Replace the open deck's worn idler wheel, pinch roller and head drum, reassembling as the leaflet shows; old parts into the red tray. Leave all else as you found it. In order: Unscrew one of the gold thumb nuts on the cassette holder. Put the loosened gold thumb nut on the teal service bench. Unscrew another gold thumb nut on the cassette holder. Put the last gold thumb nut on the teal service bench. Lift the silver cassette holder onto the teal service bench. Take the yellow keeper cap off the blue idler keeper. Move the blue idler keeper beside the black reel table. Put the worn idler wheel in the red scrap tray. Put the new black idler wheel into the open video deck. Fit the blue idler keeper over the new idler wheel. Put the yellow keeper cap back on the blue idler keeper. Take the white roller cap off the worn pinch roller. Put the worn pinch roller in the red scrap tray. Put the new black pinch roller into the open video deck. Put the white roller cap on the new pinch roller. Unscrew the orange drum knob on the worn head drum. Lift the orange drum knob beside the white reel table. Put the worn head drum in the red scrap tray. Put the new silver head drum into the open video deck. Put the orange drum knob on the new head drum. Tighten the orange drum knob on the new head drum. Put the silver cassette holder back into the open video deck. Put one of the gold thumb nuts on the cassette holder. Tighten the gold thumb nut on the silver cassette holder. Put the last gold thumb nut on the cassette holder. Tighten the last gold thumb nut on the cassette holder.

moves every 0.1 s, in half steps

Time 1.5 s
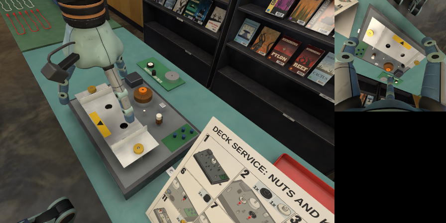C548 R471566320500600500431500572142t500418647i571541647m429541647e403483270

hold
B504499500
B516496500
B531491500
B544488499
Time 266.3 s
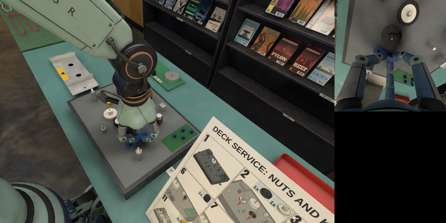C548 R487605320501600500577499563014t500484645i513507645m487507645e433482286

hold
hold
hold
R500496500
R500490500
R500482500
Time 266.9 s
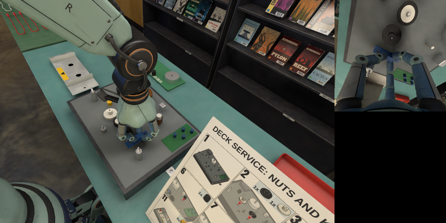C548 R486603320501600500577499563014t500484645i513507645m487507645e433481286

R498476500
R494468502
R490464507
R477474514
R461490521i493498497m507498497
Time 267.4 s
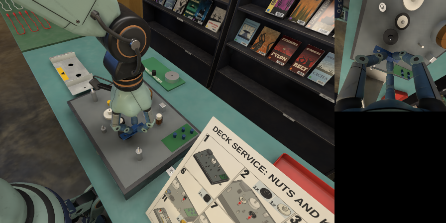C548 R483596322501600500577499563014t500484645i513507645m487507645e427480281

R456496525
R456498527500500500500
R454500525
R453500523
R459500523
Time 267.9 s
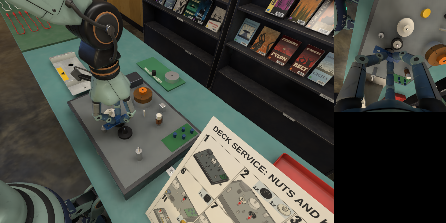C548 R470595329502600500577499563014t500485645i513507645m487507645e425480277

R465502520
R477510514t500503499
R486516507
R494514502
R498508502
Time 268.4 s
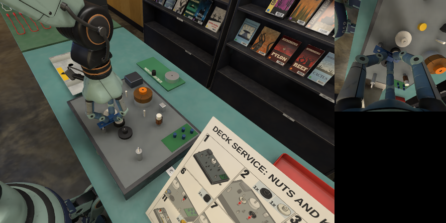C548 R466598332501600500577499563014t500484645i513507645m487507645e426480277

R500504500m507497496
hold
hold
hold
Rm507498497
R498500500500502500500
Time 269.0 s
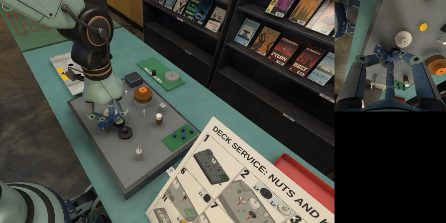C548 R466598332501600500577499563014t500484645i513507645m487507645e426480278

R498502502
R498502502
R498502500
R498504500
R500504500
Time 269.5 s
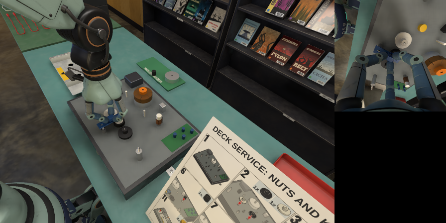C548 R465599332501600500578499563014t500484645i513507645m487507645e426480278

R500504500
R500506500
R500506500
R500504500
R500504498
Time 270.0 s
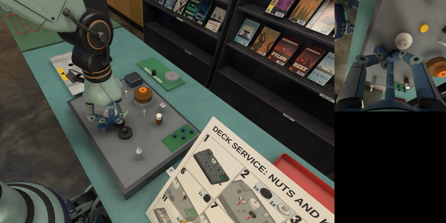C548 R465600332501600500578499563014t500484645i513507645m487507645e427480279

R500506500
R500506500
R500504500
R500504500
R500506500
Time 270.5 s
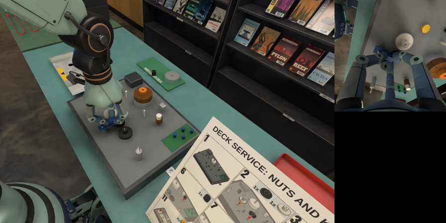C548 R465602332501600500578499563014t500484645i513507645m487507645e428480280

R500506500
R500504500
R498504500
R500504500
R500506500
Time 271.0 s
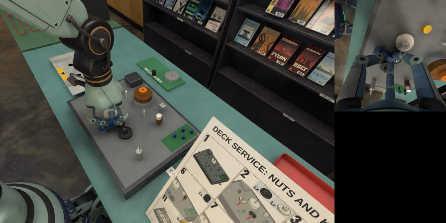C548 R465603332501600500578499563014t500485645i513507645m487507645e428480280

hold
R500500500
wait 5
Rt500502499i495498498m505498498
Rt500501500i499500500m501500500
R498500502t500499500i501501500m499501500
Rt500499500
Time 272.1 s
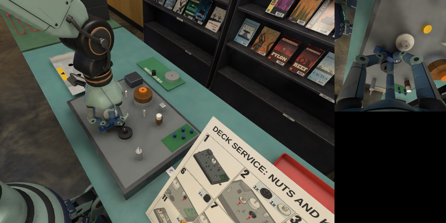C548 R465603332501600500578499563016t500484645i513508645m486508645e428480280

hold
hold
R502492500
R502484500
R500478500
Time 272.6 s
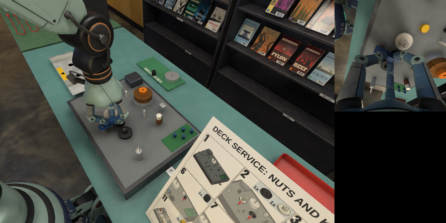C548 R465601332501600500578499563017t500484645i514508645m485508645e427480279

R500476500
R500480502m502499499
R498486506t500499500i501500500m501500499
R495488518
R492488529t500499500
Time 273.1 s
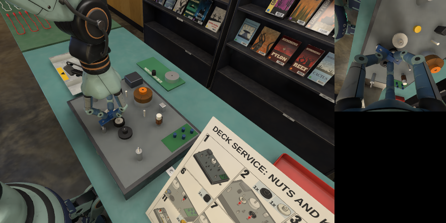C548 R465596335501600500578499563018t500483645i515508645m486508645e426480277

R485492545t500499500m499500500
R480496557
R478500564500500502500
R478502562t500499500i501501500m499501501
R482510555t500498501i502502501m498502502
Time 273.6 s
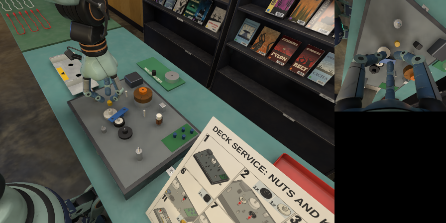C548 R459595350501600500578500562020t500482645i515509645m485509645e431481284

R485520547t500498501i503502501m497502502
R492528531t500498501
R497530512
R500524502
R500514500500500502500
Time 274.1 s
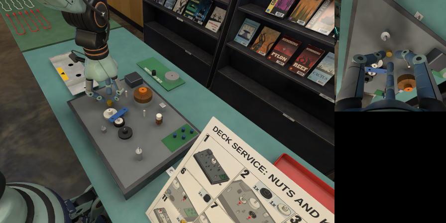C548 R458602355500600500578500562025t500480646i518510646m482510647e435483293

Rt500499500
hold
hold
R502494496500502500500t500502500i498499500m503498499
R505488492500506500500t500506498i494496497m507496497
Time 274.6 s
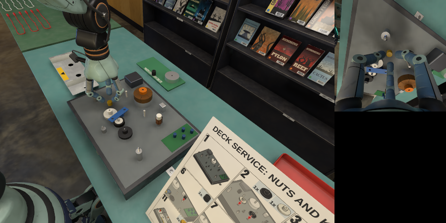C548 R458602355500600500579500562024t500480646i517510646m483510646e435483293

R511480485500510500500t500502500i499499500m501499500
R517478479500510500500t500502499i497498499m503498499
R520486471500512500500t500502502i499500502m501499502
R522494466500514500500t500503501i498499501m502499501
R524498464500514498500t500503501i498499501m503499501
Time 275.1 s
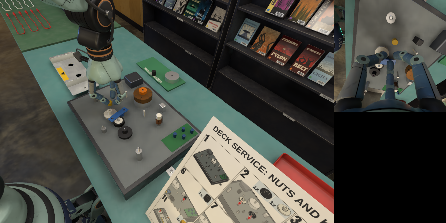C548 R463598348500600500585500552015t500485647i514508646m487507647e433482287

R526502466500512498500t500505500i496498500m504498500
R522512472500512500500t500505500i496498500m504498500
R517518479498512500500t500505500i496498500m504497500
R509516487498510500500t500505500i496497500m504497500
R506510494500508500500t500505500i496497500m505497500
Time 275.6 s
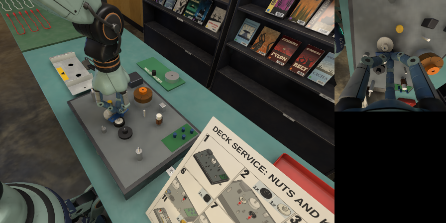C548 R468601342500600500590500543002t500492647i509505647m492504647e433482286

Rt500505500i496497500m505498500
Ri495497500
Rt500505497i494497497m506496496
Rt500509496i490495495m510494494
Ri490494494m511493494
Rt500511495i488493493m513492493
Rt500509495i490494493m511493493
Rt500508496i492495495m509494494
hold
Rt500509495i490494494m511493493
hold
Ri489494494
Rt500510495i489493493m512492492
hold
hold
Rm512492493
hold
Rt500509495
Ri490494494m511493493
hold
Ri489493494
Ri489493493m512492492
hold
Rm511493493
hold
Rt500510495m512493492
hold
hold
Rm512492493
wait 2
Rm512493493
R500502500t500509495i490494494m511493493
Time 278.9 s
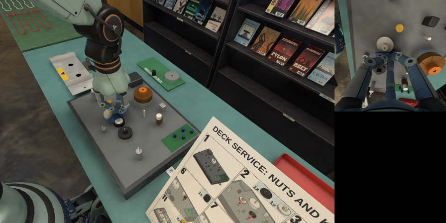C548 R468601342500600500591500542000t500494647i506504647m494504648e433482287

hold
R500502500
R500504500t500510495i489494493m512492492
Ri489493493
R500502500
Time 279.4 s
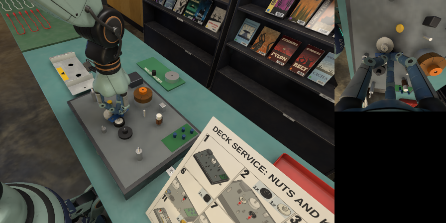C548 R468602342500600500591500542000t500494647i506504647m494504648e433482287

R500502498
hold
R500502500
R500502500
R500502500
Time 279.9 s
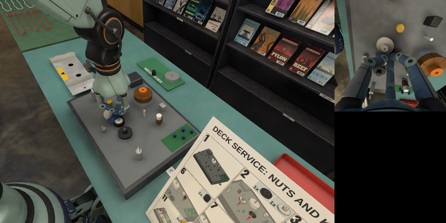C548 R468603342500600500591500542000t500494647i506504647m495504648e433482287

R500502500
R500504500
R500500500t500508496i491495495m510494494
hold
hold
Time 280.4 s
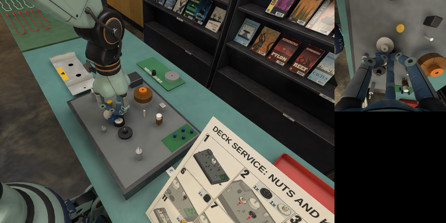C548 R468603342500600500591500542000t500494647i507504647m494504648e433482287

Rt500509496i490494494
Rt500510495i489494493m512493493
hold
Rt500509495i490494494m511493493
hold
Ri489494494
Rt500510495i489493493
Rm512492492
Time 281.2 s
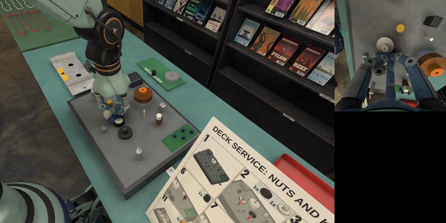C548 R468603342500600500591500542000t500494647i506504647m494504648e433482287

Rm512492493
hold
hold
Rt500509495i489494494m511493493
Ri490494494
hold
Ri489494494
Rt500510495i489493493
hold
hold
Ri489494493
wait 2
Rm512492492
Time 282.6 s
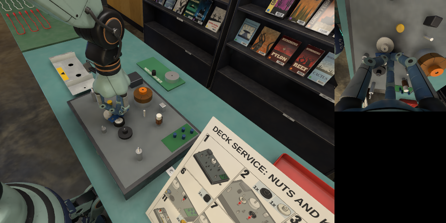C548 R468603342500600500591500542000t500494647i506504647m495504648e433482287

hold
Ri489493493
hold
hold
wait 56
R500502500
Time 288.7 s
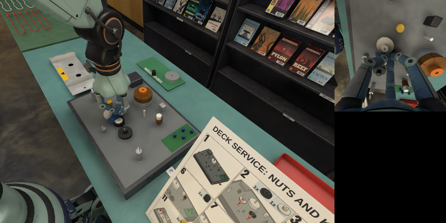C548 R468603342500600500591500542000t500494647i506504647m495504648e433482287

hold
Rt500509496i491495495m510494494
Rt500508496
hold
R502502502
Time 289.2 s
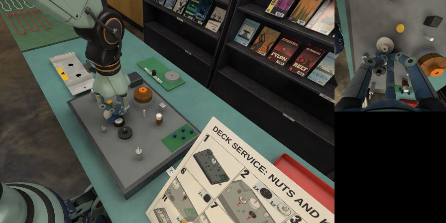C548 R468603342500600500591500542000t500494648i507504647m495504648e433482287

R502502504
R504502506
R505502508
R505502508
R505500508
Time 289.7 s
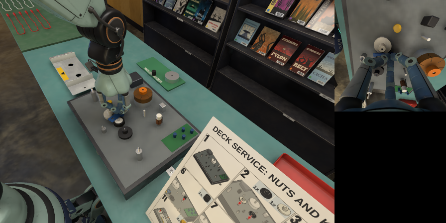C548 R469603343500600500591500542000t500494648i507504647m494504648e434482288

R505502508
R504502506m509494494
R504502506m510494494
R504502506m509494494
R504500506m510494494
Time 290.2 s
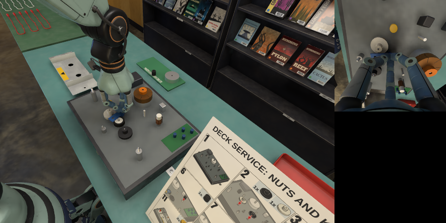C548 R470603345500600500591500542000t500494647i507504647m494504648e435483290

R507500508
R505502508t500509496
R504502506t500509495i489494494m511493493
R504502506t500509496i490494494m510493494
R504502506m511493494
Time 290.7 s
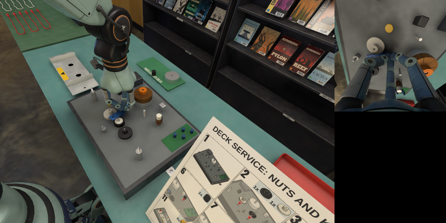C548 R471603346500600500591500542000t500494647i506504647m494504648e436483291

R504502506t500509495i489493493m512492493
R504502506t500508496i490494495m510493494
R504500506i491494495
R502500504i490494494
R502502504t500507496i491495495
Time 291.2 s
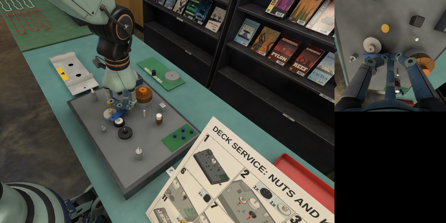C548 R472603348500600500591500542000t500494648i506504648m494504648e437483293

Rm509494494
Ri492495495
Rt500509496i490494494m511493494
Rt500510495i489493493m512492493
hold
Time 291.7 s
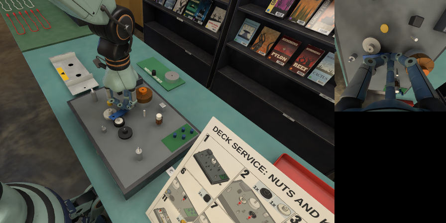C548 R472603348500600500591500542000t500494648i507504648m494504648e437484293

Rt500508496i491495495m510494494
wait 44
R500498500
R500494500
R500490500
R500488500t500506497i493496496m507495495
